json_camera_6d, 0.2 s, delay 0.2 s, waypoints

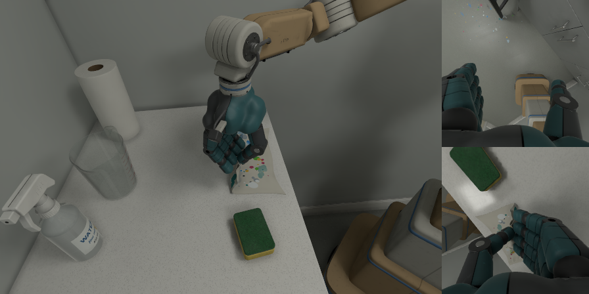R 39 16 582, 7 71 70, -91 -24 33, 0, tips 0 -14 180, 43 6 183, 14 6 183, -14 6 183, -43 6 183. L 505 477 82, 6 71 70, -75 -43 51, 156, tips 0 97 180, 43 -93 183, 14 -93 183, -14 -93 183, -43 -93 183. Camera 516, -6 -71 -70
{"right": {"position": [0.039, 0.016, 0.582], "rotation": [-0.399, 0.662, -0.635, -0.915, -0.238, 0.327], "gripper": 0.000, "thumb": [0.000, -0.014, 0.180], "index": [0.043, 0.006, 0.183], "middle": [0.014, 0.006, 0.183], "ring": [-0.014, 0.006, 0.183], "little": [-0.043, 0.006, 0.183]}, "left": {"position": [0.505, 0.477, 0.082], "rotation": [-0.662, 0.553, -0.506, -0.747, -0.430, 0.507], "gripper": 0.156, "thumb": [0.000, 0.097, 0.180], "index": [0.043, -0.093, 0.183], "middle": [0.014, -0.093, 0.183], "ring": [-0.014, -0.093, 0.183], "little": [-0.043, -0.093, 0.183]}}

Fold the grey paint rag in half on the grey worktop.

{"right": {"position": [0.069, 0.022, 0.573], "rotation": [-0.398, 0.662, -0.635, -0.915, -0.237, 0.327], "gripper": 0.000, "thumb": [0.000, -0.002, 0.175], "index": [0.043, 0.000, 0.181], "middle": [0.014, 0.000, 0.181], "ring": [-0.014, 0.000, 0.181], "little": [-0.043, 0.000, 0.181]}, "left": {"position": [0.505, 0.477, 0.081], "rotation": [-0.663, 0.551, -0.507, -0.747, -0.431, 0.507], "gripper": 0.156, "thumb": [0.000, 0.097, 0.180], "index": [0.043, -0.093, 0.183], "middle": [0.014, -0.093, 0.183], "ring": [-0.014, -0.093, 0.183], "little": [-0.043, -0.093, 0.183]}}
